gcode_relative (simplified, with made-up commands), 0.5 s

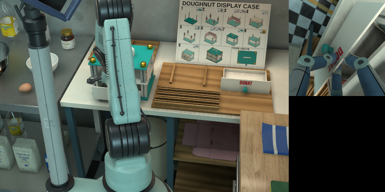R 438 157 70, 29 0 -96, 96 -2 29, 0, tips 0 -7 143, 3 2 145, -3 2 145. Base. Camera -861 -224 1088, 77 15 -61, 17 -98 -3

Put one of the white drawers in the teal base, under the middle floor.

G91 G1 X11.2 Y-0.9 Z-0.6 A-0.2 B-0.4 C0.0 S42.6
